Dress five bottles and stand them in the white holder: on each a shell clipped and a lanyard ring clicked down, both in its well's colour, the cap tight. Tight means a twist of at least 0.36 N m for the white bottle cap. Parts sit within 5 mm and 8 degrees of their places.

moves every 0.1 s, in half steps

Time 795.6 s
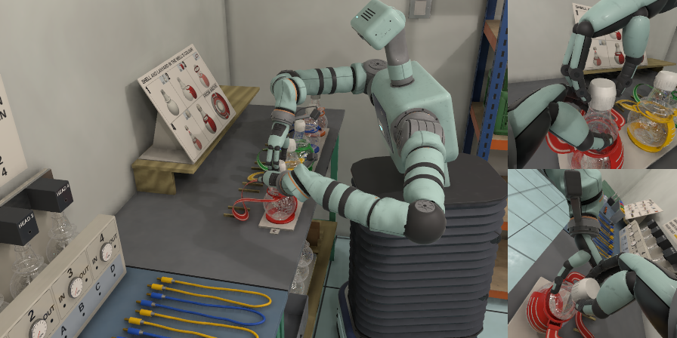C528 R514660550500600500450500413029t512518604i520560605m505559605e527633643 L514673549522564574593509464042t514488605i520438605m506429605e585651466

R502498500500592498500e512444465 Lt500483497i499508498m499507499
R502498500498592500500 Lt500480496i499509498m499508499
R502498502500594502500 Lt501478495i499510498m500509499
R502498502500594500500
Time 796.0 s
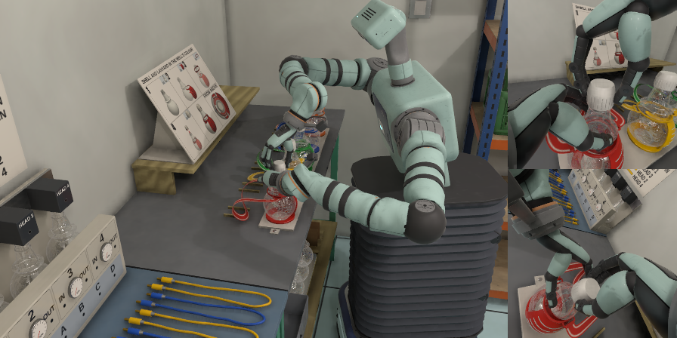C528 R514660550500600500403500476029t512518604i520560605m505559604e531618633 L514673549522564574593509464042t514488605i520438605m505429605e585651466

R502496500500588500500e539462426
R502496502500558500500e523494449
hold
hold
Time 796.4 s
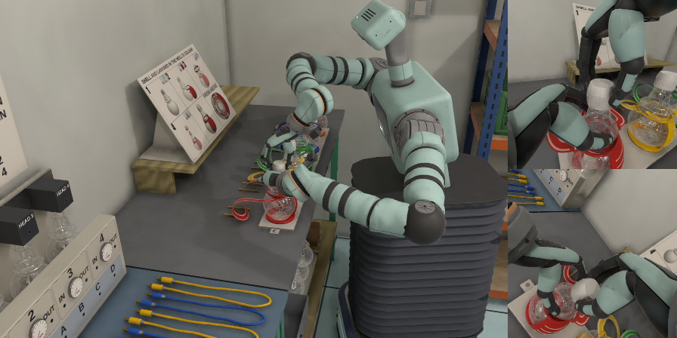C528 R514660550500600500400500510029t512518604i520560605m505559605e536614624 L514673549522564574593509464042t514488605i521438605m506429605e585651466

hold
Rt502520495i499490498m500491498
R504498500500498500500t501508498i500496499m500497499
Rt500499500i500501500m500501500
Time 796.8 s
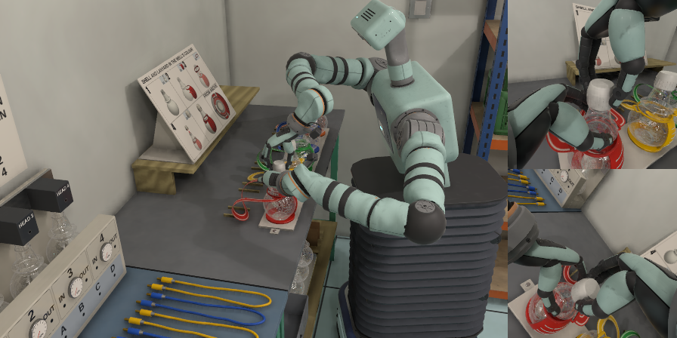C528 R514660550500600500400500509029t512518604i520560605m505559605e536614623 L514673549522564574593509464041t514488605i521438605m506429605e585651466

R502498502500498500500t500499500i500501500
Rt500498500i500502500m500501500
R502496502500494500500t500498500i500502500m500502500
R502496502500468500500t500495500i500505500m500505500
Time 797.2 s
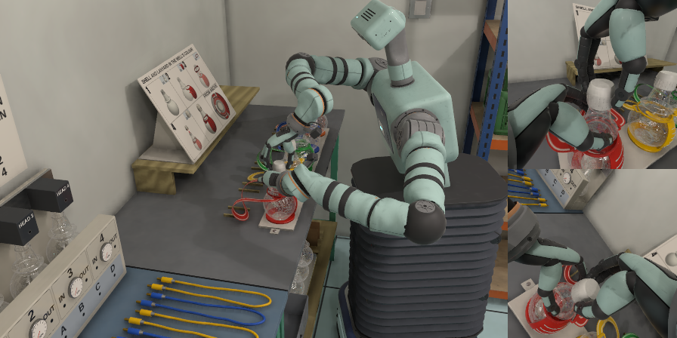C528 R514660550500600500400500503035t512515604i520563605m505562605e536614624 L514673549522564574593509464041t514488605i521438605m506429605e585651466

R502498502500438500500t500493500i500507500m500509500
R502498502500424500500t500495500i500505500m501507500
R502498502500420500500i500503500
R502498502498418500500
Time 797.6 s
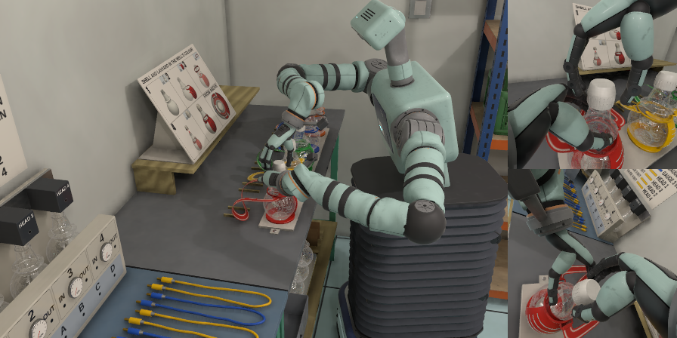C528 R514660550500600501415500447047t512509604i520568605m505569605e529625635 L514673549522564574593509464041t514488605i521438605m506429605e585651466

R502498502498418498500
R502498502500420498500
R502500502500420500500
R502500500500418500500
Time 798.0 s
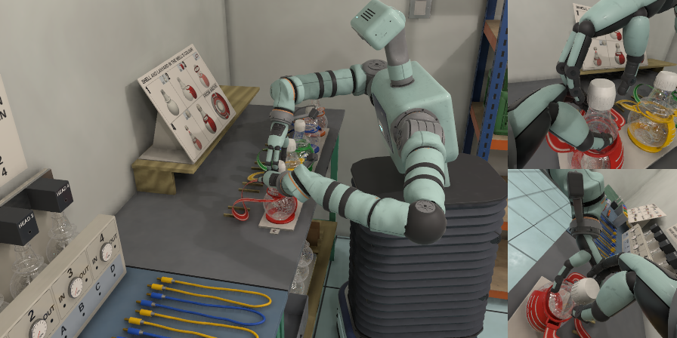C528 R514660550499600501462500408046t512509604i520568605m505567605e527637642 L514673549522564574593509465041t514488605i521438605m506429605e586652466

R504500500500418498500m501503501
R504498500500418498500m501504501
R504498502500418498500
R502498502500418500500m500501500
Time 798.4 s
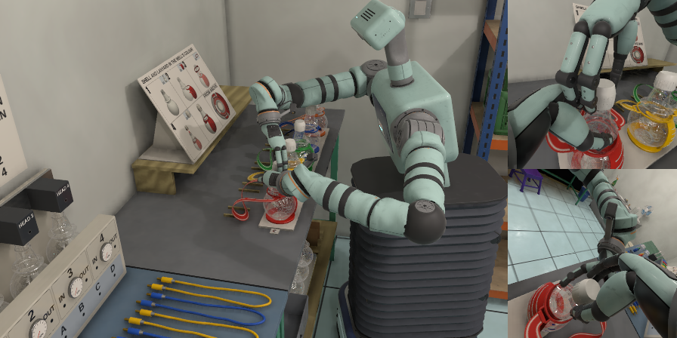C528 R514660550500600501524501403048t512509604i520569605m506570606e528642637 L514673549522564574593509464041t514488605i521438605m506429605e585651466

R502496502498418500500m500499500
R504496502500420500500
R504498502500426502500
R504498502500454502500
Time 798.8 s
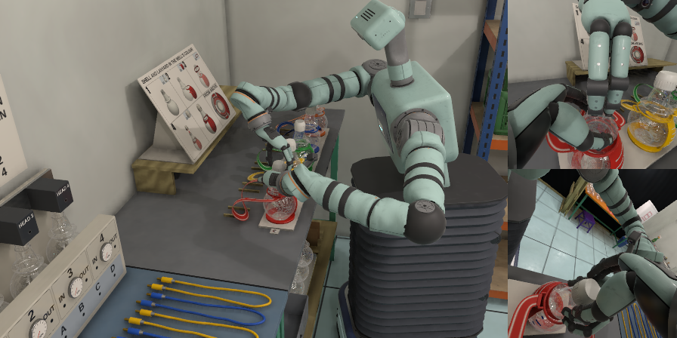C528 R514660550501600499573499432047t512509604i520569605m506569606e533637623 L514673549522564574593509464041t514488605i521438605m506429605e585651466

hold
hold
hold
R502496502500500500500
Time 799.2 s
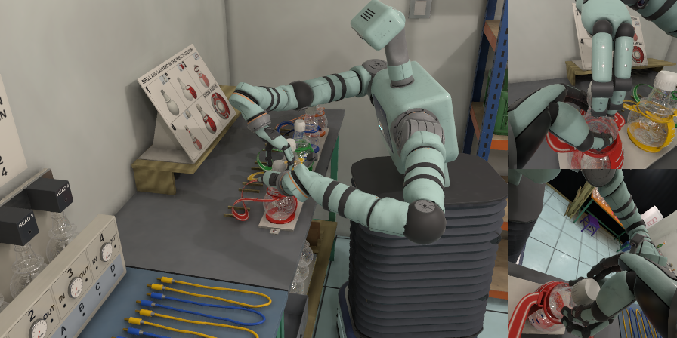C528 R514660550500600500575500433047t512509604i520569605m506569606e534635621 L514673549522564574593509464041t514488605i521438605m506429605e585651466

hold
Rt501505500i500495500m500494499 Lt502467490i498516495m499515496
R502498504500504500500 Lt502463487i497519494m499518495
Rt500505500i500495500m500495500e498494504 Lt502462486
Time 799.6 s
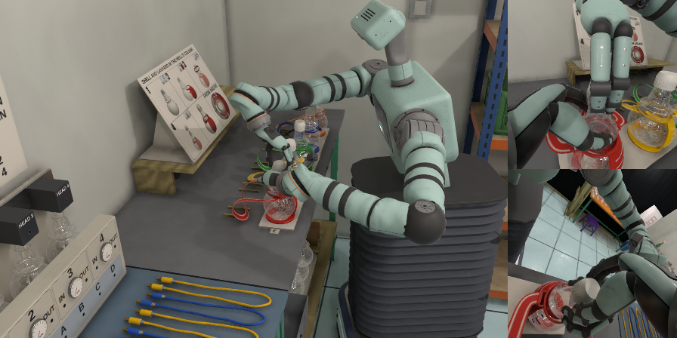C528 R514660550501600500574499432039t513513604i520565605m506564605e534635621 L514673549522564574593509464041t514488605i520439605m505430605e585651466

Rt500504500i500495500m500495500
Rt500504500i500495500m500496500 Li498518495
Rt500504500m500495500
Rt500501500m499500500
Rt501514497i499494499m499494498
Rt503529491i498486496m499487495
Rt504539483i498480494m499481492
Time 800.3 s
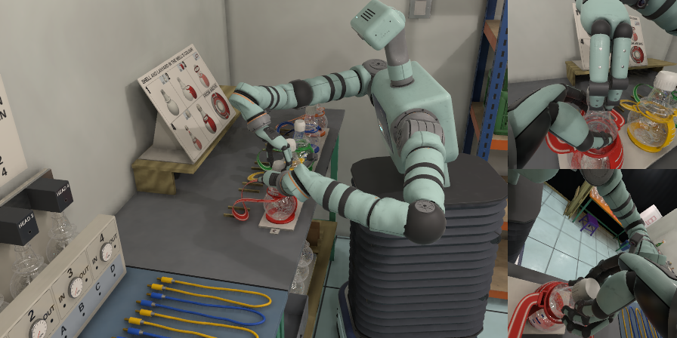C528 R514660550500600500574500432030t512518604i520560605m505560605e534635622 L514673549522564574593509464040t514487605i520439605m505430605e585651466

R504496502500524500500
R504496502500564502500t505538483i498478493m500480492e472522568
R502498504500590502500
R502498506500600500500
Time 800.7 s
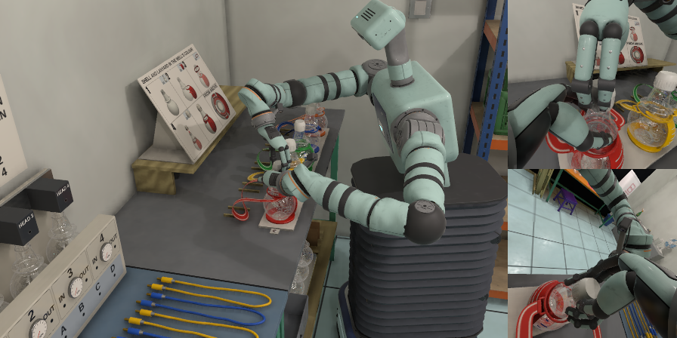C528 R514660550499600501548501413028t511519604i521559605m505559605e529638634 L514673549522564574593509464040t514487605i520439605m506430605e585651466

R502498504498604500500e484498559
R502500500498604500500
R502500500498604500500
R502498502500604500500t509538482i495480493
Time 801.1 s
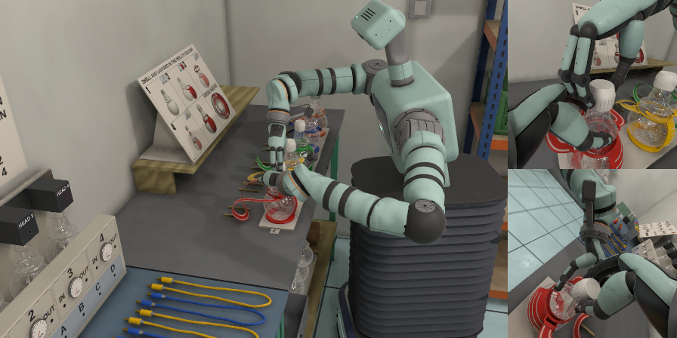C528 R514660550500600500463500407027t507519604i523557605m507560605e527632643 L514673549523564574593509464040t514487605i521439605m506430605e585651466

R500498504500604500500e510440473
R500498504500604500500t516538483m497479491
R498498504500582502500t519538483m497478491
R498498504502540502500
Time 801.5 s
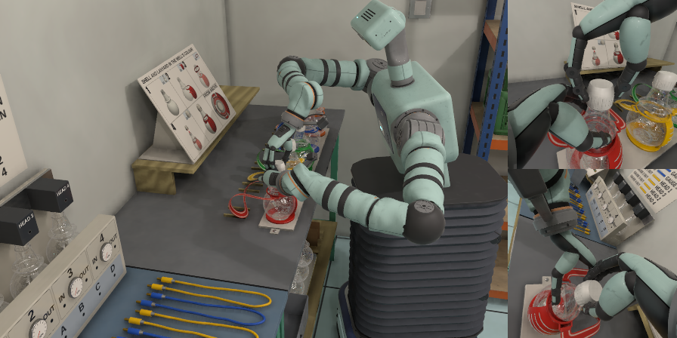C528 R514661550500600499411500454025t501520603i522555605m508561605e530619636 L514672550524564573593508463040t512486604i521438605m506428606e585652466

Rt522538482m496477490
Rt523538482
Rt524538481m495476489
hold
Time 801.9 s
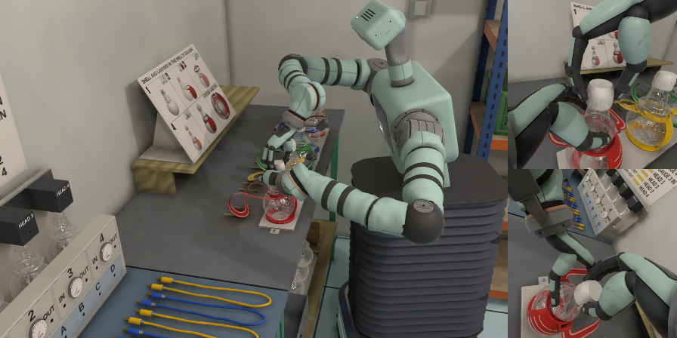C528 R514661550500600499409499458025t502520603i522555605m509561605e530618635 L514672550524564573592508463040t512485604i521438606m506428606e585651466

Rt524539480
hold
R500498504502508500500
R500498504502512500500i495481492m493475488
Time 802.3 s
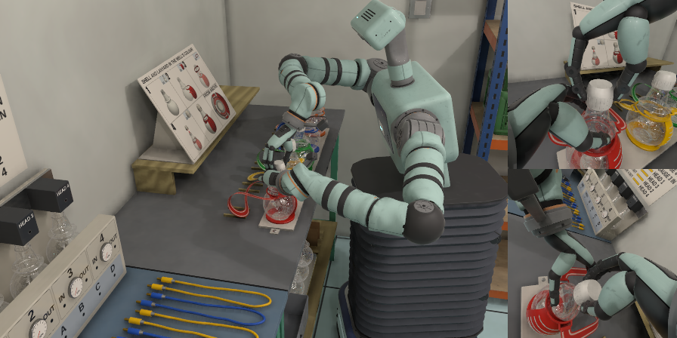C528 R514661550500600500409499459026t504520603i522556605m511560605e531617635 L514672550524564573592508463040t512485604i521438605m506428606e585651466

R500498504500516500500
R500498504500518500500
R500498504502514498500t520539480m501479491
Ri494478491m504483493
